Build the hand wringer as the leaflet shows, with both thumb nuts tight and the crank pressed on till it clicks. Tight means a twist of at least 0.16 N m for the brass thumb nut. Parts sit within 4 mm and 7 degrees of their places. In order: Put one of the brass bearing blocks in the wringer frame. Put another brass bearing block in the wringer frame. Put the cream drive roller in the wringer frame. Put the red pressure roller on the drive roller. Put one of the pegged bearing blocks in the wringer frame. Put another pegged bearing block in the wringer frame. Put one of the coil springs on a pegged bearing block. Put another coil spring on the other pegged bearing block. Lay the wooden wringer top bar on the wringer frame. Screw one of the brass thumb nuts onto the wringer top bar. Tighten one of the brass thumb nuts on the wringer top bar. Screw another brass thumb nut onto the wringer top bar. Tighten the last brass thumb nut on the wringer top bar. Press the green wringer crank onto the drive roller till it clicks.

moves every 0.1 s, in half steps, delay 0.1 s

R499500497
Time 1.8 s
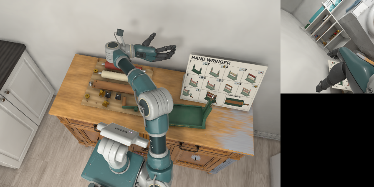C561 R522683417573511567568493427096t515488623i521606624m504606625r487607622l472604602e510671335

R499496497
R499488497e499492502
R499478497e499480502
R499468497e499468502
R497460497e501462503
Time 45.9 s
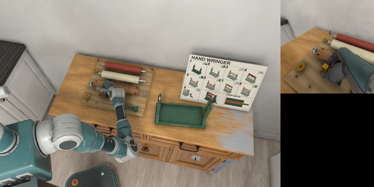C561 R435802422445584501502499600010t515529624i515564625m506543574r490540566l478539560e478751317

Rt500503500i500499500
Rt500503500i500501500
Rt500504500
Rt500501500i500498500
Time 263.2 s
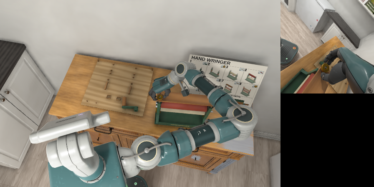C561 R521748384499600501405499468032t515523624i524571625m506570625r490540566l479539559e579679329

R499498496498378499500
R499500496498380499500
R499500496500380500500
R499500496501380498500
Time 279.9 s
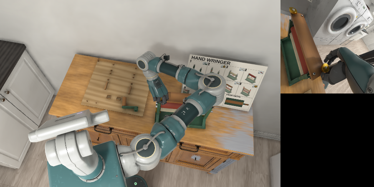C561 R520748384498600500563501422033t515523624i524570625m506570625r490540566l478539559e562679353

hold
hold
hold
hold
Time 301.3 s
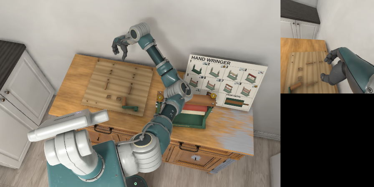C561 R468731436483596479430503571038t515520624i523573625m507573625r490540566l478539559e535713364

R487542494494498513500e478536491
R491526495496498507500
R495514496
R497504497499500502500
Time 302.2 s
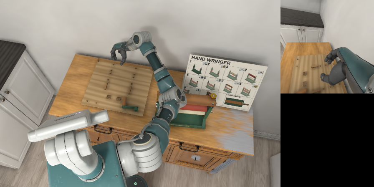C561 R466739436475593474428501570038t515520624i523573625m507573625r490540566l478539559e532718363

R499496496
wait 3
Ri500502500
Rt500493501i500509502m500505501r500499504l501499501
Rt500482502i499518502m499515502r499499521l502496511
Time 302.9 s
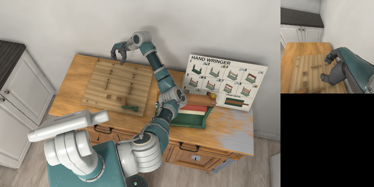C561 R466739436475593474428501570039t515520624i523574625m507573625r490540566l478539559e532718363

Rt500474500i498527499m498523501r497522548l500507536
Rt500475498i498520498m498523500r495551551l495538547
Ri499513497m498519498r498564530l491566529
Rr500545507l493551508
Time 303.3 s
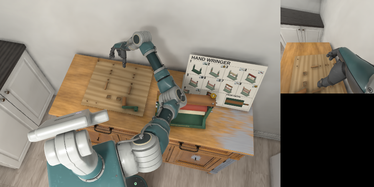C561 R466739436475593474428501570094t515492624i521602625m505599627r486574622l477560606e532718363

Ri500503499l499525495
Rm500501500r501507499l500510495
Rt500506501i500496501m500498500r500500499l501500500
R499494497513500500500t500511501i500488501m500492500r500493499l500493503
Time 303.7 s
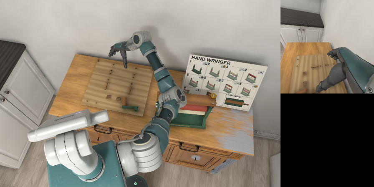C561 R466739436475593474428501570096t515488623i521606624m504606625r488606622l472601604e532718363

R499490502530500499500t500515501i500484501m500488500r500489500l500490504
R499488502540500498500t500513500i500487500m500488500r500488500l500491503
R501488503542500498500t500512500i500488500m500488500r500488500l500491502
R499488504542500498500t500513500i500488500m500488500r500488500l500488501
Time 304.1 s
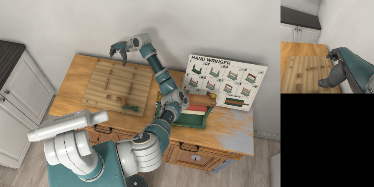C561 R466737437476597493428488569071t515505624i521588625m504593625r488593622l472590608e537721358

R500490506542500498500t500514500i500488500m500488500r500488500l500487500
R500492506540498498500t500505500i500495500m500488500r500488500l500495500
R502494507540498498500t500503500i500495500m500490500r500495500l500497500
R501494509541498496500t500502500m500495500r500495500
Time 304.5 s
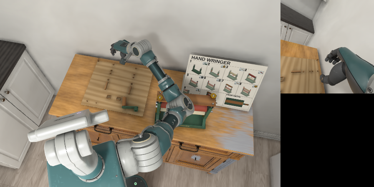C561 R466736440477595520428470562045t515517624i521576625m504578625r488577622l472578609e542724353

R501496509541498496500t500503500m500497500l500498500
R503498511541498496500t500502500m500499500
R504502514542498494500t501509498i499495499m500497499
R506508514542498494500t500501500i499500500m500499500
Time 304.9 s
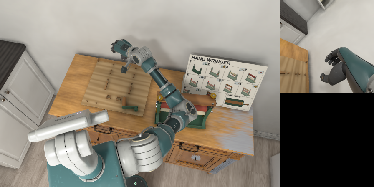C561 R467735444480586546426456551039t515520624i521573625m504573625r488574622l472576609e544728348

R507512517540498491500i500501500m500501500
R509518518540496491500m500501501
R511522518541496490500
R514532515539496489500
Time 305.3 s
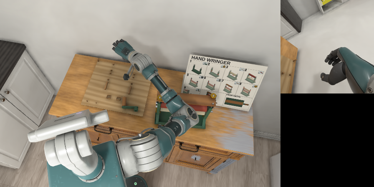C561 R469737449483571568422448535037t515521624i521573625m504573625r488574622l472576609e546731344

R514542515538494486500
R517558512533492483500
R521574506525488480500
R523580499510486480500
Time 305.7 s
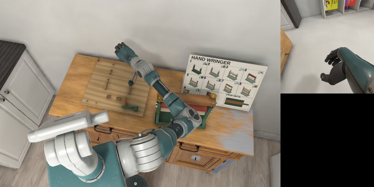C561 R473746453486554583416450519038t515521624i521573625m504573626r488574622l472576609e551726344

R526574491495486482500e531400549
R520566481482486484500e517406547
R515560473473484485500e504408549
R513552473468484488500e493408550
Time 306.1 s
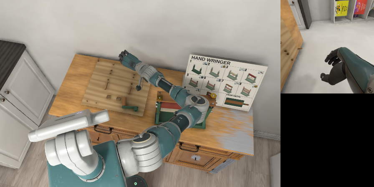C561 R477761451485559579409461512038t515521624i521573625m504573626r488574622l472576609e555708353

R508548467465484491500e483416547
R507544464463484493500e473422548
R505540462460486494500
R504536461460486494500
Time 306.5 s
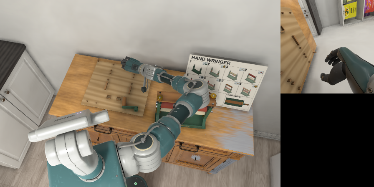C561 R479771445481577561405469509038t515521624i521573625m504573626r488574622l472576609e551692362

R504532459459486496500
R500530458459486496500e460474529
R499526456459486498500e466492521
R498526453459486498500e470504516
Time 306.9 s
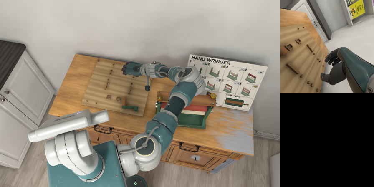C561 R480778437478590536404474507038t515521624i521573625m504573626r488574622l472576609e544686367

R496520451460486500500e472512515
R493520448460488500500e476518511
R488518444460488500500e479526508
R485520441460488500500e480532504
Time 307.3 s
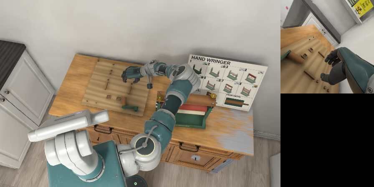C561 R479783426476597508403475505038t515521624i521573625m504573626r488574622l472576609e540688370

R481524433461488503500e480540502
R476532428463488503500e482548499
R477540439470490501500e480556496
R478544456479494500500
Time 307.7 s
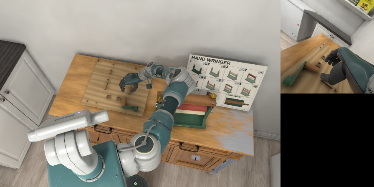C561 R475788413475595481403475503038t515521624i521573625m504573626r488574622l472576609e536697369

R485532474489498501500
hold
hold
R501498498
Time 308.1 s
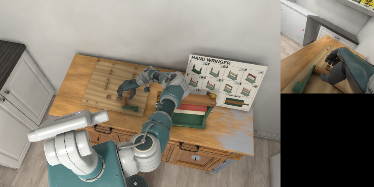C561 R473794408475593474403475503038t515521624i521573625m504573626r488574622l472576609e534701369

hold
R499482497
R499440497
R498398499
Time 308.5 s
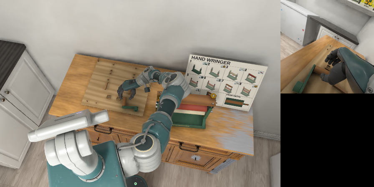C561 R473792408475593474403475503038t515521624i521573625m504573626r488574622l472576609e536698369

R499378497
R497378497e545432484
R499380497
R499380497
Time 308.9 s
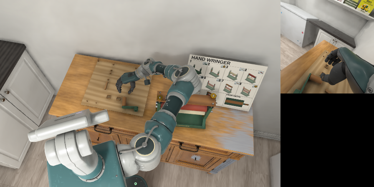C561 R473769408475593475403475503038t515521624i521573625m504573626r488574622l472576609e546683367

R499380497
R497380497e530454478
R497378497e525462480
R497380497
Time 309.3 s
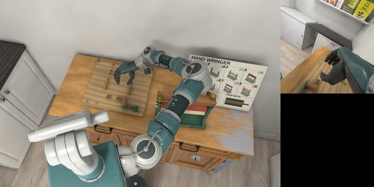C561 R473745408475593474403475503038t515521624i521573625m504573626r488574622l472576609e552672362

R499384497
R499394497
R499414497
R497438497
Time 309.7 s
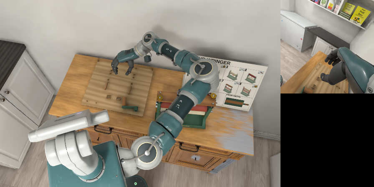C561 R473723408476593474403476503038t515521624i521573625m504573626r488574622l472576609e555665359

R497468497
hold
hold
hold
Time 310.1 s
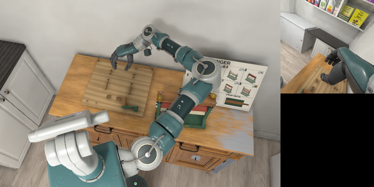C561 R473717408476593474403476503038t515521624i521573625m504573626r488574622l472576609e555663358

hold
R497498497
R488496498503500505500
R468492503508500515500
R441486509515502526500
R419480517522504538500
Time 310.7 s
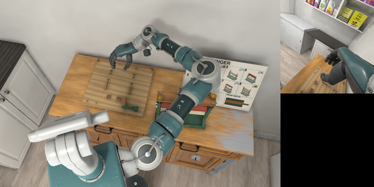C561 R469716409470592477405469502038t515521624i521573625m504573626r488574622l472576609e554665359

R404470525526510546500
R400464534530518551500
R403456543530528551500
R417458552529536549500e490558514
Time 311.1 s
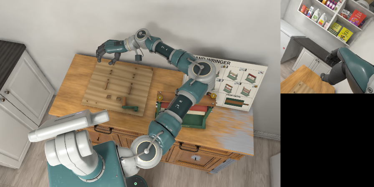C561 R449710416441581497419441501038t515521624i521573625m504573626r488574622l472576609e552674362

R436464560524544543500e489564507
R457478564519550533500e493570502
R479494562512552523500e494570498
R497512556505550512500e495570494
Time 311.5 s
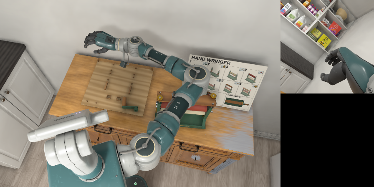C561 R437703430426561528440421512038t515521624i521573625m504573626r488574622l472576609e550686364

R509526545497546503500e497566491
R517536534493538496500
R518538522492530491500
R517532514492522491500
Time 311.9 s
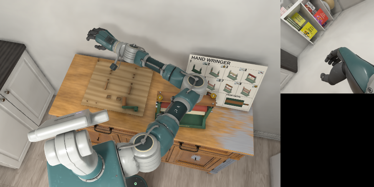C561 R440708440436561546447421531038t515521624i521573625m504573626r488574622l472576609e550697362

R511522505494512494500
hold
R501502498500502500500
hold
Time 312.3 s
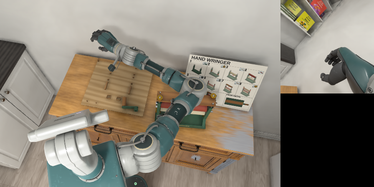C561 R442712442442565549447424538038t515521624i521573625m504573626r488574622l472576609e550699361

hold
hold
hold
R501504498499502497500e498508499
R506514502495506496500
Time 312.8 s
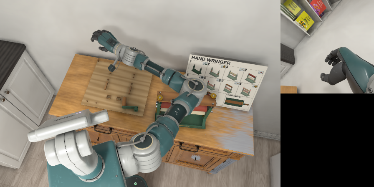C561 R442712442442565549447424538038t515521624i521573625m504573626r488574622l472576609e550700361

R515530505490512493500
R525548508485516489500e500532487
R537566503478518483500e500544481
R545588491471516479500e501552475
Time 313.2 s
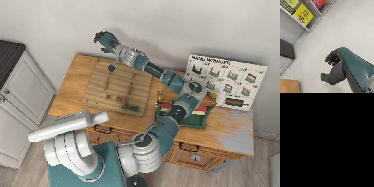C561 R446720443450572548447431548038t515521624i521573625m504573626r488574622l472576609e549706358

R552600474464510474500e505552470
R554612454458502472500e505556464
R557612432454492471500e507556458
R555608410453480475500e508556452
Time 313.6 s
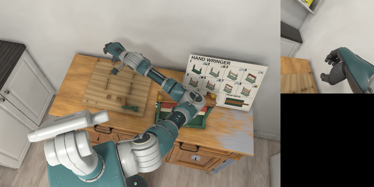C561 R458741437466589529440456566038t515521624i521573625m504573626r488574622l472576609e551717351

R552592393454470480500e509554450
R548574385458464487500e510548449
R545552388464460495500e509542450
R540536397470462501500e508534454
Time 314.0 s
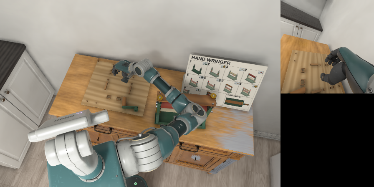C561 R469760415475597495423483561038t515521624i521573625m504573626r488574622l472576609e553727340

R533520412475466505500e505526462
R526510430484472505500e505518470
R518504455490480505500e501512482
R507502477495490503500
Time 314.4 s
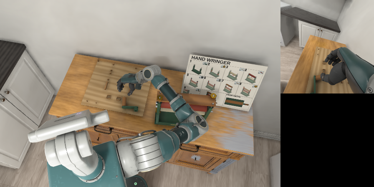C561 R475764399475594476411488545038t515521624i521573625m504573626r488574622l472576609e554731333

hold
hold
hold
hold
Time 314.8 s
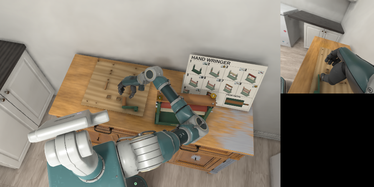C561 R476764397475593474410488542038t515521624i521573625m504573626r488574622l472576609e554731333

R501498498
R501498496 B501501500
R503498497
R503500497 B501503500
R505500497 B502503500
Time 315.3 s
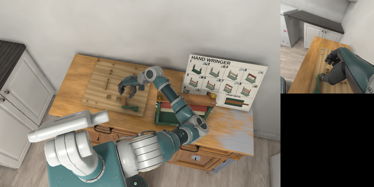C561 R476764397475593474410488542038t515521624i521573625m504573626r488574622l472576609e554731333

R508498494 B502504500
R508498494 B503505500
R512500495 B503506500
R513498493 B504506500
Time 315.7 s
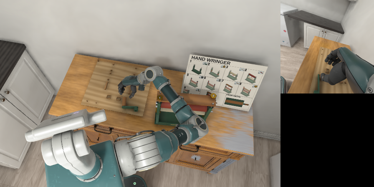C561 R476764397475593474410488542038t515521624i521573625m504573626r488574622l472576609e553730333

R513498493 B504507500
R517498493 B504508500
R517500493 B505509499
R519498493 B505509499
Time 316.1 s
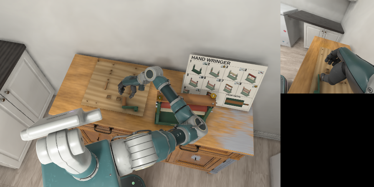C561 R476764397475593474410488543038t515521624i521573625m504573626r488574622l472576609e552729332

R521500492 B506509500
R523500493 B506510500
R521498492 B506511500
R523498493 B506512500
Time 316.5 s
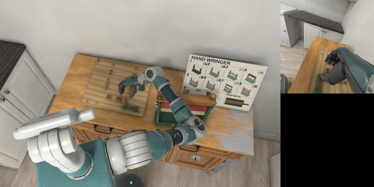C561 R477764397475593474410488543038t515521624i521573625m504573626r488574622l472576609e550728330

R526498491 B507512500
R528498490 B508513500
R528500490 B508513499
R528500492 B508514500
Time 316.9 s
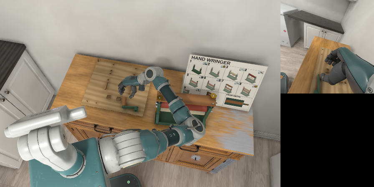C561 R477764397475593474410488543038t515521624i521573625m504573626r488574622l472576609e548725329

R528500490 B508514500
R533498489 B508515500
R533498489 B508515499
R533498489 B508515499
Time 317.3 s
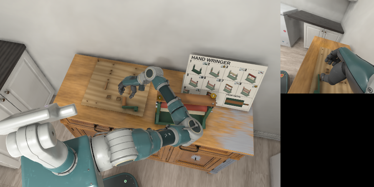C561 R477764397475593474410488543038t515521624i521573625m504573626r488574622l472576609e545723327

R533500489 B509515500
R533498489 B509516500
R535498490 B509516500
R533498489 B509516500
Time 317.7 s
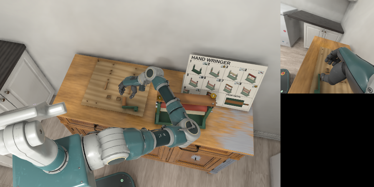C561 R477764397475593474411488543038t515521624i521573625m504573626r488574622l472576609e540720325

R535498490 B510516500
R535500490 B510517499
R535500490 B510517499
R535500488 B509517500
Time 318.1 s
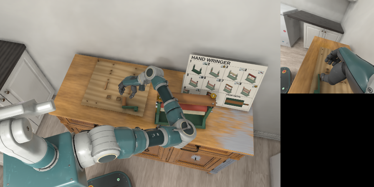C561 R477764397475593474411488543038t515521624i521573625m504573626r488574622l472576609e535718324

R535498488 B509516500
R535498488 B509516500
R535498490 B509516499
R535498490 B509517500
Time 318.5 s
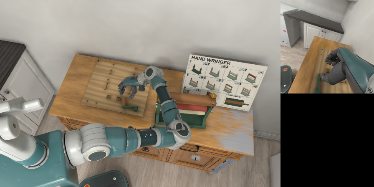C561 R477764397475593474411488543038t515521624i521573625m504573626r488574622l472576609e530717322

R535498490 B509516500
R533498489e509488492 B510516500
R533500489 B509515499
R532500491 B509516499
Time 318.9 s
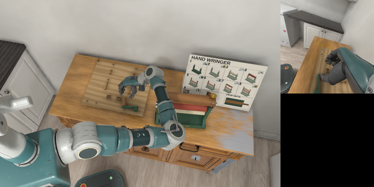C561 R477764397475593474411488543038t515521624i521573625m504573626r488574622l472576609e524715322

R533498489 B508515500
R531498489 B508515500
R528498490 B508514500
R528500490 B508514500
